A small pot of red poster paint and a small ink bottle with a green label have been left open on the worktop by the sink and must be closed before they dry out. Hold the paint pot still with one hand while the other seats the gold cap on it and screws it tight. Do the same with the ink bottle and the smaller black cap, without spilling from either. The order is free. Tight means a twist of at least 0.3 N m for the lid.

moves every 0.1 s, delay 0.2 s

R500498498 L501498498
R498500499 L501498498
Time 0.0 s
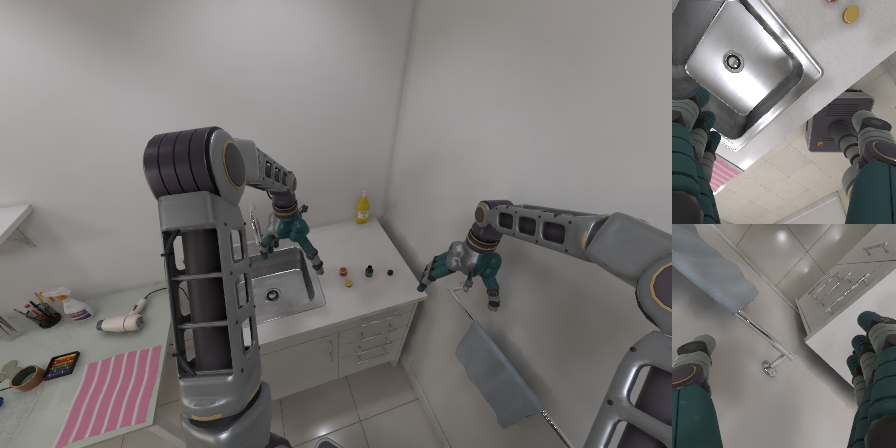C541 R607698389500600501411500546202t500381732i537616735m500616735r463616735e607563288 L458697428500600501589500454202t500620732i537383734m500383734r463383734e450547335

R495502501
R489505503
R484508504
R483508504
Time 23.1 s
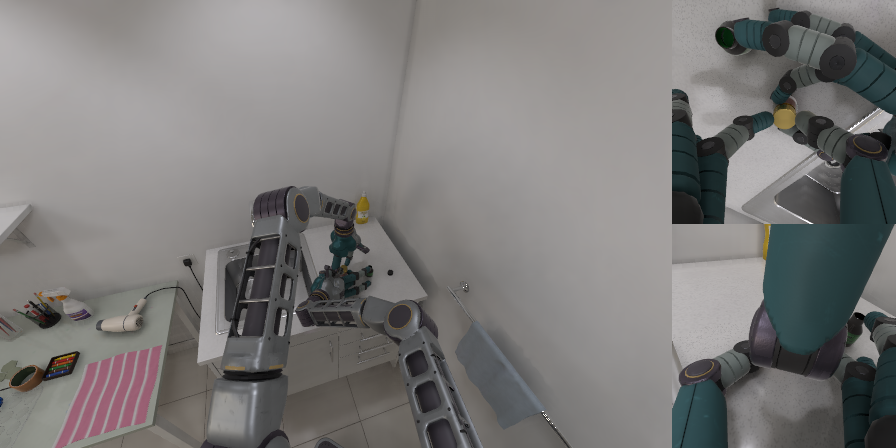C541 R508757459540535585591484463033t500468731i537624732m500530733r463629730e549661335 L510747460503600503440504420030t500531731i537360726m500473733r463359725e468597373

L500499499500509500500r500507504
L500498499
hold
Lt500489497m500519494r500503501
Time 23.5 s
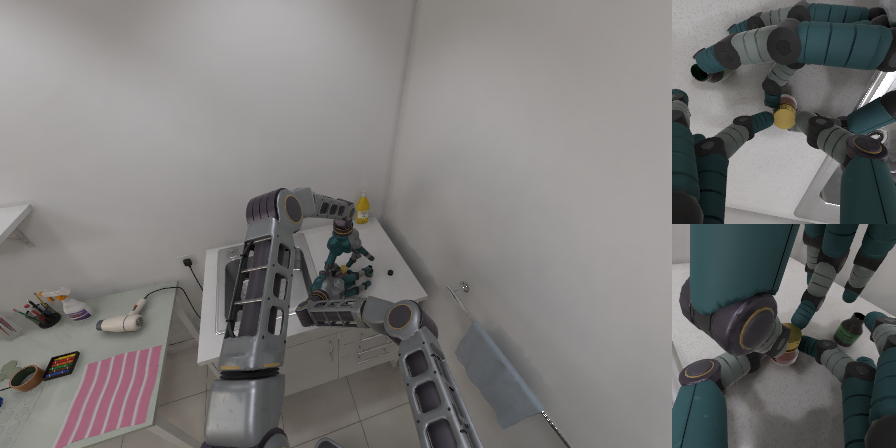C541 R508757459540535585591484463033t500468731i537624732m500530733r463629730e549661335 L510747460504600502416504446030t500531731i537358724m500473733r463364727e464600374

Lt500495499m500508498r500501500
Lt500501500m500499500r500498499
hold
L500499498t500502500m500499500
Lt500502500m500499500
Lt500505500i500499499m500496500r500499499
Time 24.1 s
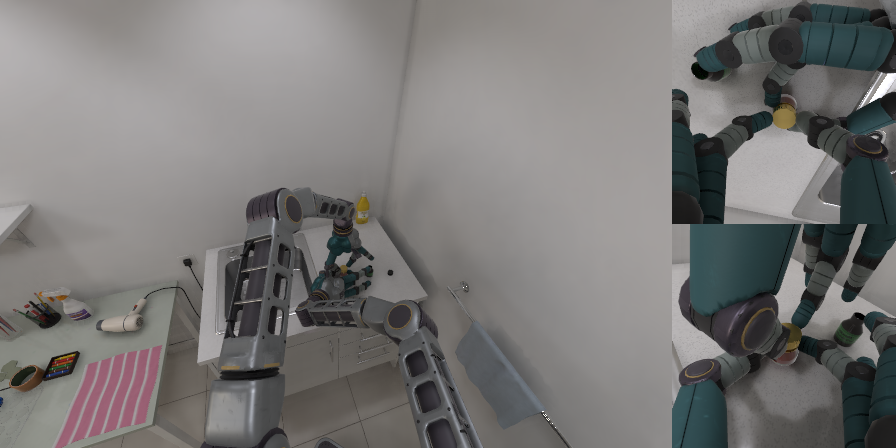C541 R508757459541535585591484463033t500468731i537624732m500530733r463629730e549661335 L510747460504600502417504444034t500533731i537358724m500471734r463364727e464599374

Lt500508500i500489492m500491500r500486491
Li500483487m500491500r500481487
Li500483486m500494500r500480486
L501497499500499500500i500488490r500485488
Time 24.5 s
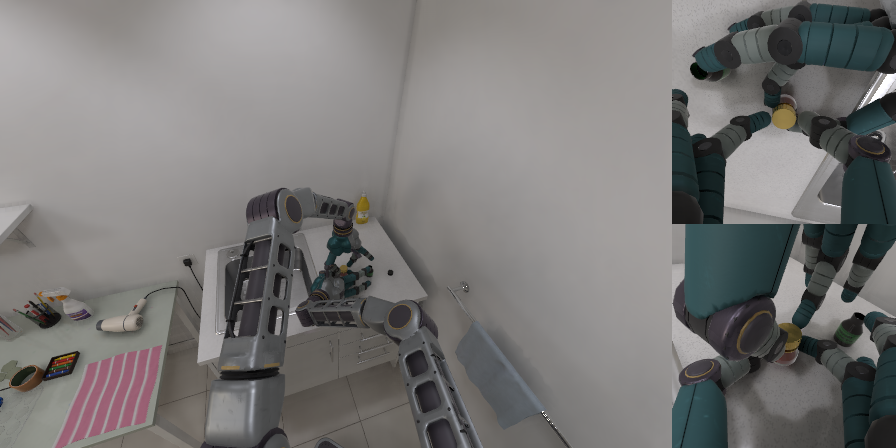C541 R508757459540535585591484463033t500468731i537624732m500530733r463629730e549661335 L510747460504600502417504444042t500537731i537356723m500467734r463361726e464599374

L501498499500485500500i500493493r500490491
L501498498500466500500i500495496r500494494
L501498497500456500500r500496497e516499499
L501497498500455500500
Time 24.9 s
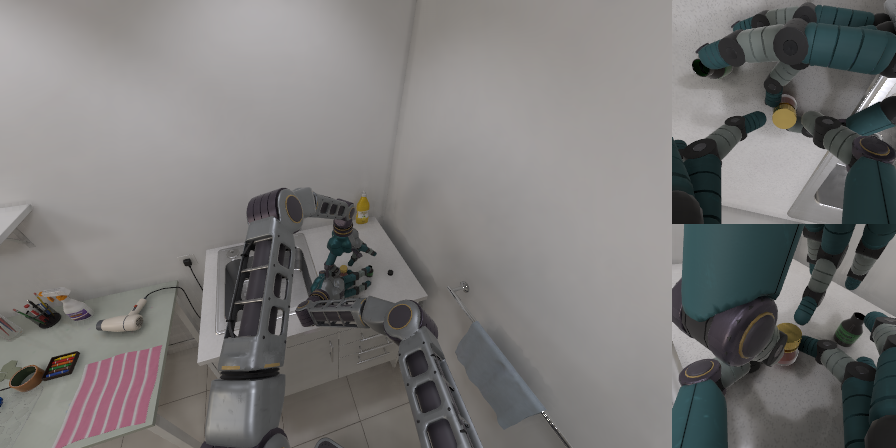C541 R509757459541535585591484463033t500468731i537624732m500530733r463629730e549661335 L510747460504600502423504437052t500541731i537339709m500461734r463340710e465599374

L501498498500455501500
L501498499500456501500
L502498498500456500500
L501498498500458500500t500499500m500501500
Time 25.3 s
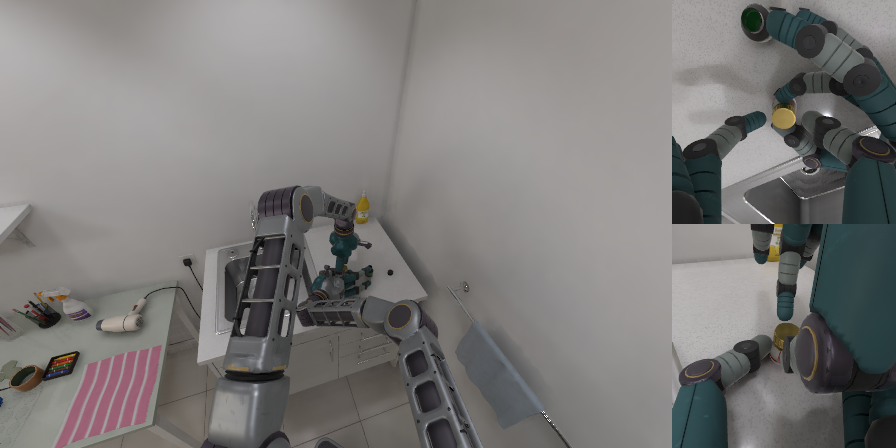C541 R509757459541535585591484463033t500468731i537624732m500530733r463629730e549661335 L510747460501600504483504402052t500541731i537336707m500461734r463335706e473596372

L501498498501472500500t500494500m500506500
Lt500489500m500511500
Lt500498500m500501500
Lt500493498i500503502m500511497r500503502
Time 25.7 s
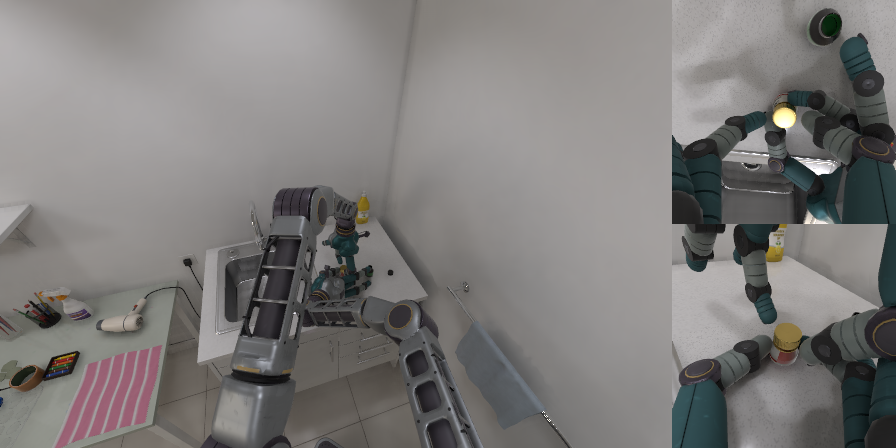C541 R509757459540534585591484463033t500468731i537624732m500530733r463629730e549661335 L509747460499600503542503409049t500540731i537336707m500462734r463336707e480595371

Lt500498500i500500499m500502500r500500499
L501499498500500500500t500497501i500499499m500503501r500499499
Lt500501501m500499501
Lt500492497i500505504m500515495r500497497
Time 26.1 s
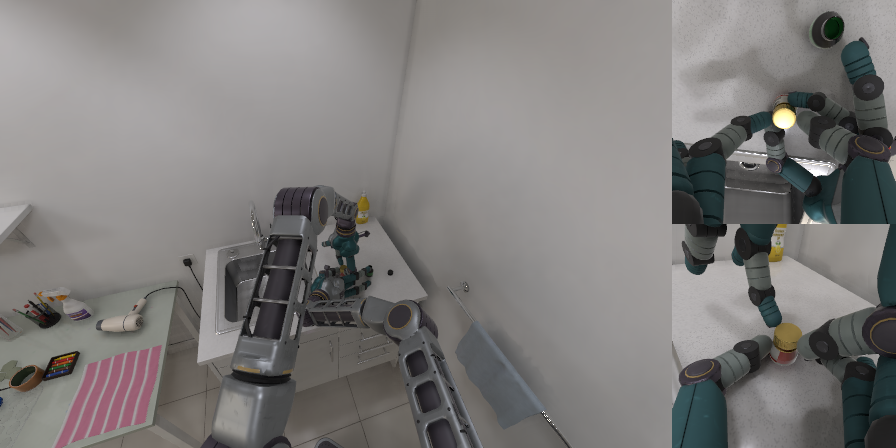C541 R508757459541534585591484463033t500468731i537624732m500530733r463629730e549661335 L510747460499600504542504409034t500533731i537338709m500471733r463341712e480594371

L500498499t500483493i500510508m500529488r500504503
L500498499501501501500t500479492i500510508m500533486r500510508
L501498498501516500500i500510508r500509507
L501498498500535500500t500478492i500510507m500534486r500507505
